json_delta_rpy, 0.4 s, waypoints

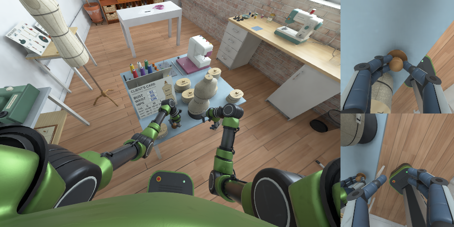R 484 -219 213, 0 0 -100, -57 -82 0, 45, tips 0 -32 146, 12 31 147, -12 30 147. L 540 7 49, 0 0 -100, -57 -82 0, 20, tips 0 19 145, 12 -18 147, -12 -19 146. Base. Camera 103 5 926, 52 5 -85, 9 -100 0

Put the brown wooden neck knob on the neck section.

{"right": {"position": {"x": 0.0, "y": -0.1, "z": 0.0}, "thumb": {"thumb_x": 0.0, "thumb_y": -0.2, "thumb_z": 0.0}, "index": {"index_x": 0.0, "index_y": 0.1, "index_z": -0.1}, "middle": {"middle_x": 0.0, "middle_y": 0.4, "middle_z": -0.1}}, "left": {"position": {"x": -0.6, "y": 0.4, "z": 9.2}, "rotation": {"roll": 0.0, "pitch": 0.1, "yaw": 0.0}, "grip": 0.05, "thumb": {"thumb_x": 0.0, "thumb_y": -13.7, "thumb_z": -5.6}, "index": {"index_x": 0.0, "index_y": 12.0, "index_z": -3.9}, "middle": {"middle_x": 0.0, "middle_y": 11.0, "middle_z": -3.6}}, "base": {"forward": 0.1, "left": -0.2, "turn_left": 0.0}}
